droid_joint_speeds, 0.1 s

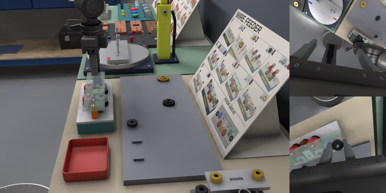R joints 91 20 -119 119 -64 -13 -148, 406 -157 97, 0 0 -100, 43 90 0, 29. L joints 143 -4 -120 95 -49 49 -167, 457 -10 447, 0 0 -100, 0 -100 0, 110. Torso joints 858. Camera 196 -1110 504, 33 82 -47, 93 -38 -2

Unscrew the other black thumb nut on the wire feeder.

[0.00, 0.00, 0.00, 0.00, 0.00, 0.00, 0.00, 0.59, 0.00, 0.00, 0.00, 0.00, 0.00, 0.00, 0.00, 0.00, 0.000]
